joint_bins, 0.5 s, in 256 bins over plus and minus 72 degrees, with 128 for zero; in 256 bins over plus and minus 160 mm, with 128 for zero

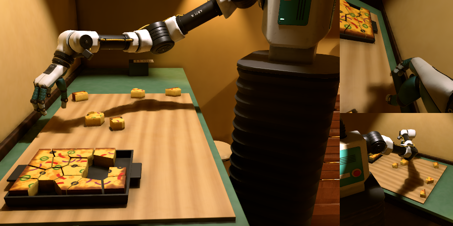R joints 19 56 68 59 -59 -12, 470 -636 95, 0 0 -100, 99 -13 1, 60, tips 15 9 125, 23 84 126, 6 84 125, -10 40 66, -22 39 59. Torso joints 422. Base. Camera 1113 146 439, -82 -45 -36, -49 87 1

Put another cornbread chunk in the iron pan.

128 127 128 127 128 129 159 128 128 128 128 128 128 128 128 128 128 128 128 128 128 128 128 80 90 104
